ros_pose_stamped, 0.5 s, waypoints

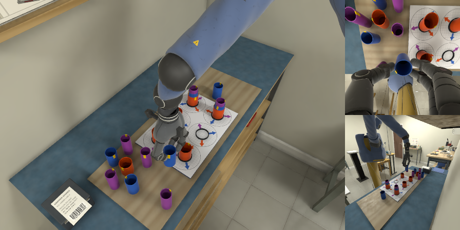R 534 -563 174, 0 0 -100, -73 -69 0, 35, tips 0 -29 176, 15 29 178, -15 28 178. Camera 583 -109 887, -9 -65 -76, -99 13 0
pose: {position: {x: 0.5342, y: -0.5634, z: 0.1741}, orientation: {x: -0.918, y: 0.395, z: 0.001, w: 0.002}}
gripper: {position: 0.0353}
thumb: {thumb_x: 0.0000, thumb_y: -0.0292, thumb_z: 0.1761}
index: {index_x: 0.0152, index_y: 0.0290, index_z: 0.1778}
middle: {middle_x: -0.0152, middle_y: 0.0284, middle_z: 0.1777}

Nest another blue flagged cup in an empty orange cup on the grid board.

pose: {position: {x: 0.4709, y: -0.6300, z: 0.1672}, orientation: {x: -0.961, y: 0.269, z: 0.054, w: 0.011}}
gripper: {position: 0.0207}
thumb: {thumb_x: 0.0000, thumb_y: -0.0211, thumb_z: 0.1739}
index: {index_x: 0.0152, index_y: 0.0225, index_z: 0.1760}
middle: {middle_x: -0.0152, middle_y: 0.0232, middle_z: 0.1764}
